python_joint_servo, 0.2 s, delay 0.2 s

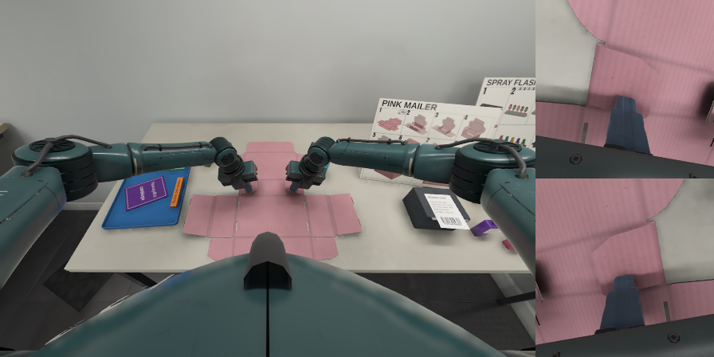R joints 72 26 -102 74 81 -49 52, 540 -90 32, 17 25 -95, 1 -97 -26, 0. L joints 72 23 -102 73 79 -49 56, 539 66 33, 17 -25 -95, 1 -97 26, 0. Torso joints 493. Base. Head 0 50. Camera 106 0 597, 64 0 -77, 0 -100 0
right.servo_j([1.252, 0.449, -1.785, 1.284, 1.410, -0.849, 0.904])
right.gripper.move(0.000)
left.servo_j([1.253, 0.395, -1.788, 1.272, 1.378, -0.859, 0.981])
left.gripper.move(0.000)
torso.move(0.493)
base.move(0.000, 0.000, 0.000)
head.move(0.000, 0.872)

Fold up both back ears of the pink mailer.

right.servo_j([1.235, 0.427, -1.781, 1.259, 1.401, -0.841, 0.903])
left.servo_j([1.233, 0.370, -1.783, 1.241, 1.369, -0.851, 0.978])
head.move(0.002, 0.872)
